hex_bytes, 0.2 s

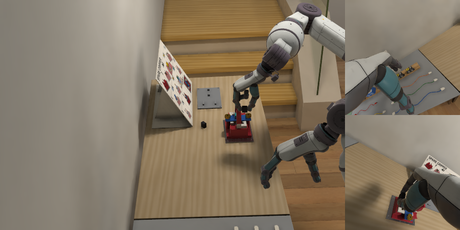R 231 1063 1665, 0 100 0, -98 0 19, 5, tips 22 41 153, 23 78 155, 9 55 79. L 278 907 1031, 0 100 0, 100 0 -2, 119, tips 21 14 152, 30 -130 154, 6 -130 154. Base. Camera 1257, -4 54 84, 100 7 0

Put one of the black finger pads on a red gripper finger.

64A8D281F8097EF709FFF800800800800800800800800800800800800800800800000800800800800800800800800800800800800
